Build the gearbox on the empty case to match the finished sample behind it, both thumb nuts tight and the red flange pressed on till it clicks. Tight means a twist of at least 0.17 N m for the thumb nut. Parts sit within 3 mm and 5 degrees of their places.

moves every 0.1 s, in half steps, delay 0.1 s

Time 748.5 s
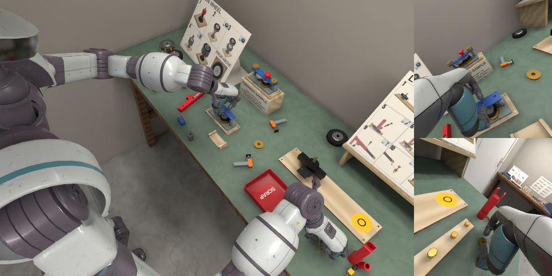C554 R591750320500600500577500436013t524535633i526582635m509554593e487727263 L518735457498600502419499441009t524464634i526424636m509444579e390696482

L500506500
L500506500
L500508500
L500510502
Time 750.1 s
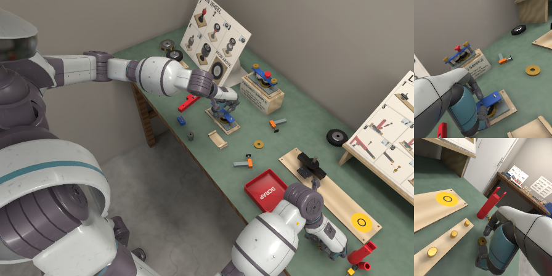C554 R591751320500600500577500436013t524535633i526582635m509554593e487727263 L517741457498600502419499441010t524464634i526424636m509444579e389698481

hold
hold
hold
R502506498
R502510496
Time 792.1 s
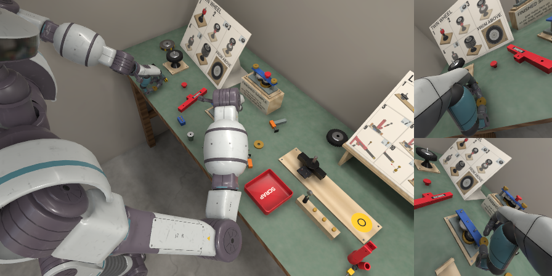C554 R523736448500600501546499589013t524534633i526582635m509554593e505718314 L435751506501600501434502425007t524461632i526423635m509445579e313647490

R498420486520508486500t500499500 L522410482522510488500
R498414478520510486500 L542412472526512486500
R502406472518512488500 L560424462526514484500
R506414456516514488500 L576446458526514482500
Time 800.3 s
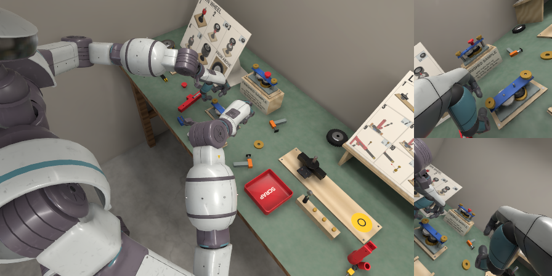C554 R529704413530589535559454567015t524533633i525584635m509554593e498722273 L505739478499600500411500455015t522467633i526417635m509446593e370687490

L486496466t502500500
L518500470
L528504468
L518504460i501504498
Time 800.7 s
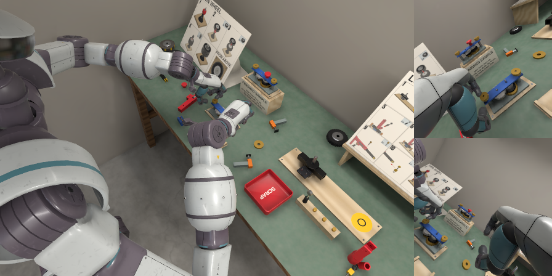C554 R528704413530589535559454567015t524533633i525584635m509554593e498722273 L503738472500600500411500454017t524466633i525413636m509446593e368687489

L504500454i501505498
L516498474i501506498
L550498510
L552500532i500501500
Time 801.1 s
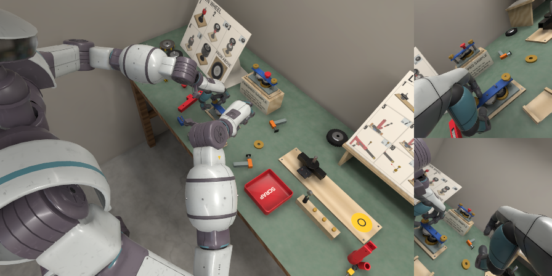C554 R528704412531589535558454567015t524533633i525584635m509554593e498722273 L506738466500600500411500455015t524467633i526418634m509446593e371690488

L516502534i499499501
L480504528
L472500534t498499500i500499500e468480514
L480500542t495499500i500499500
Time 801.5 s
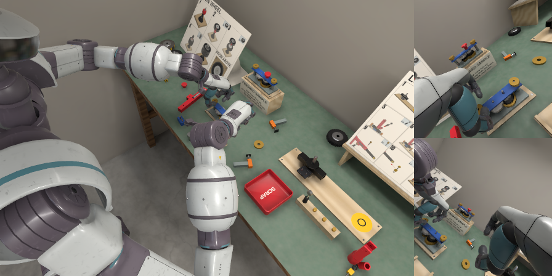C554 R529704412530589535559454567015t524533633i525584635m509554593e498722273 L510739471500600500411500455016t528468634i526418635m509446593e374689488

L494500552t494498499
L484502530t495496498
L452502492
L450502468t501500500
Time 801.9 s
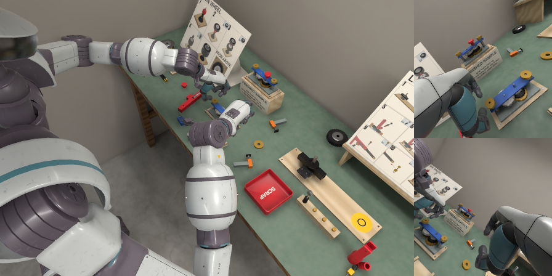C554 R529704413530589535559454567015t524533633i525584635m509554593e498722273 L506739478500600500411500455015t522466633i526417635m509446593e370686490

L484496466
L518498470t502501500
L528502468
L518504460i501504499
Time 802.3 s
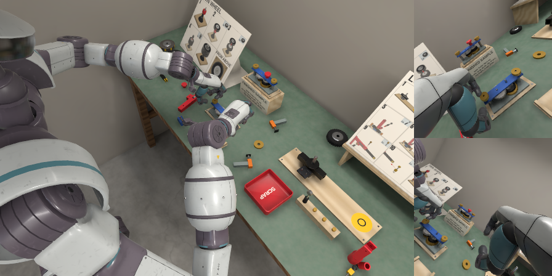C554 R528704413531589535558454567015t524533633i525584635m509554593e498722273 L503738473500600500411500454017t524467633i525413636m509446593e366687490

L504500454i501505498
L516498474i501506498
L550498510e550504496
L550502532i500501500
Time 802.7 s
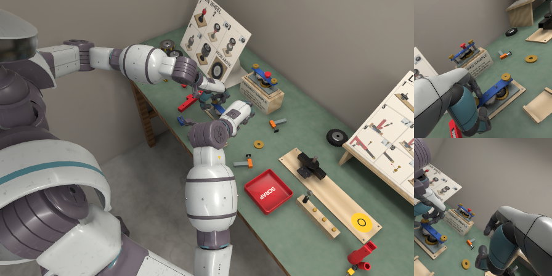C554 R528704412531589535558454567015t524533633i525584635m509554593e498722273 L507738466500600500411500455015t524467633i526418635m509446593e371690488

L514502534i500499500
L482502528i500498501
L474496532
L482498542t495498500
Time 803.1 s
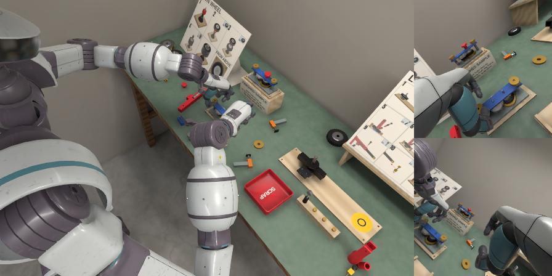C554 R529704412530589535559454567015t524533633i525584635m509554593e498722273 L510739472500600500411500455017t528469634i526417635m509446593e374689488

L494500550t494497499
L482502530t495496498
L452504492
L450500468t501500500
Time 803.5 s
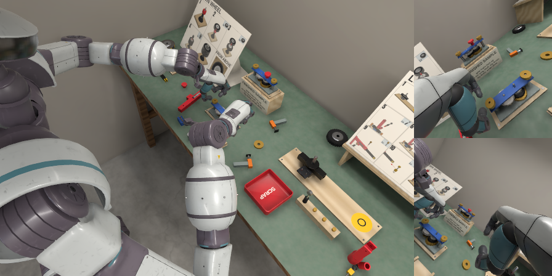C554 R529704413530589535559454567015t524533633i525584635m509554593e498722273 L505739478500600500411500455015t522466633i526417635m509446593e370687490

L486496466
L518498470
L528502470t501500500e532510494
L518502460i501504498e524508496
